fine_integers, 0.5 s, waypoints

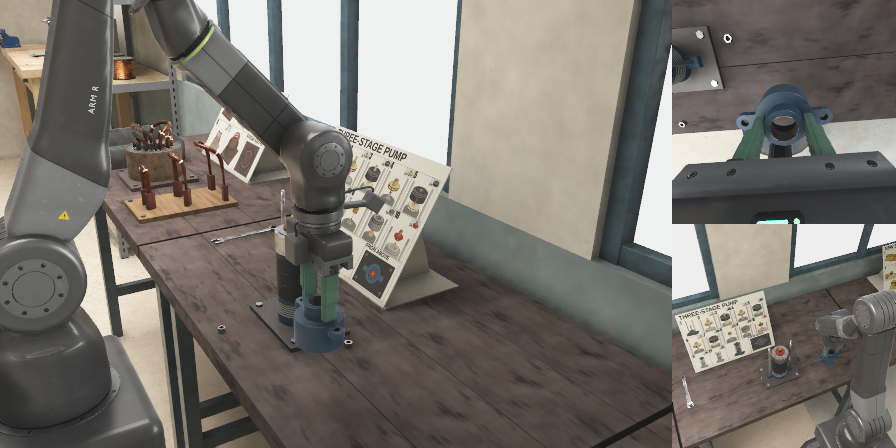R 418 -66 163, 0 0 -100, 1 -100 0, 46. Base. Camera 32 -769 606, 47 80 -37, 86 -51 0
41790,-6555,16307,31386,98,-7,4566,0,0,0

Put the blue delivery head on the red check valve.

42707,-3839,25246,31393,95,-2,3561,-4,-17,0
